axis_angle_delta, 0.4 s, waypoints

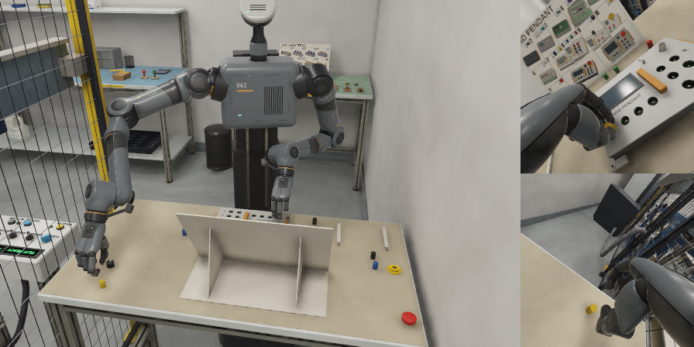R 608 -513 71, 0 0 -100, 97 -26 0, 14, tips 17 25 108, 26 67 109, 6 43 75, -13 40 66. L 329 46 54, 0 0 -100, -97 26 0, 5, tips 16 -36 123, 25 -58 124, 6 -58 124, -14 -43 56. Camera 1590 -121 863, -89 7 -45, 8 100 0

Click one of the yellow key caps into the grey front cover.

right position: 0.0 0.0 0.0; gripper: 1.4; thumb: 0.0 0.0 0.0; index: 0.0 -0.1 0.0; middle: 0.0 0.0 0.0; ring: 0.0 0.0 0.0
left position: 0.0 0.0 -0.2; rotation: -0.89 0.30 -0.33 0.1; gripper: 0.0; thumb: 0.4 -2.8 -1.3; index: -0.1 1.4 -0.5; middle: 0.0 1.6 -0.9; ring: 0.0 0.0 0.0
